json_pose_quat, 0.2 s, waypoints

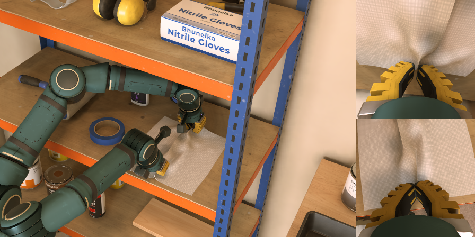R 351 526 982, 1 53 -85, 100 -1 0, 0. L 354 749 979, 1 30 -95, -100 2 0, 6. Camera 859 -380 2006, -35 70 -63, 88 47 4
{"right": {"position": [0.351, 0.526, 0.982], "rotation": [0.193, -0.684, -0.676, -0.195], "gripper": 0.000}, "left": {"position": [0.354, 0.749, 0.979], "rotation": [0.109, -0.693, 0.704, 0.107], "gripper": 0.006}}

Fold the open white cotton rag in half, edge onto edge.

{"right": {"position": [0.351, 0.525, 0.974], "rotation": [0.193, -0.684, -0.676, -0.196]}, "left": {"position": [0.354, 0.749, 0.973], "gripper": 0.007}}
